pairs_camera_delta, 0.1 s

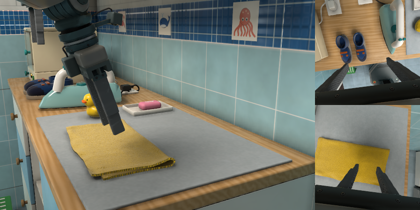R -95 37 690, 28 89 37, 44 22 -87, 59. L -442 -240 1226, 0 97 25, 45 22 -86, 128. Camera 287, -1 -97 -25

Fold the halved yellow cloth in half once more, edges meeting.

R: position x=+58 y=+19 z=-28 rotation rx=+2.0 ry=+1.0 rz=-4.1 grip=-15 | L: position x=+0 y=+0 z=+0 rotation rx=+0.0 ry=+0.0 rz=-0.1
